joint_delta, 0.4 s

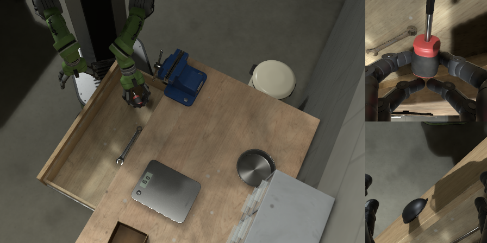R joints -8 -54 90 83 105 165 23, 355 -160 155, 0 0 -100, 0 100 0, 126, tips 18 -74 147, 18 74 147, -18 74 147, -18 -74 147. L joints -30 -27 63 80 126 105 91, 521 52 134, 57 9 -82, -16 99 0, 29, tips 18 22 147, 18 -23 147, -18 -9 142, -18 9 142. Torso joints 643. Camera 1215 -81 1698, -34 16 -93, 30 95 6

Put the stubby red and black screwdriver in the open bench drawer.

R500500499501500500500500 L485492386507547364615485t500490497i500514496m500500500r500500500
